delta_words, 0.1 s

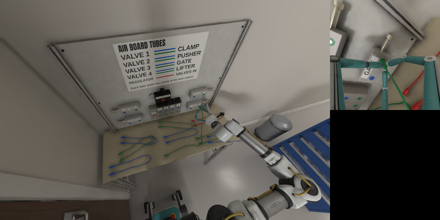R 268 747 576, -26 31 91, 8 95 -30, 20, tips 0 -13 165, 15 7 168, -16 9 167. Base. Head -16 53. Camera 862, 0 80 59, 100 1 0

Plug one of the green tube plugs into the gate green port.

R down 2 near 3 ccw 1 open 2t500498501i500502499m501499501 B500500500 E500500
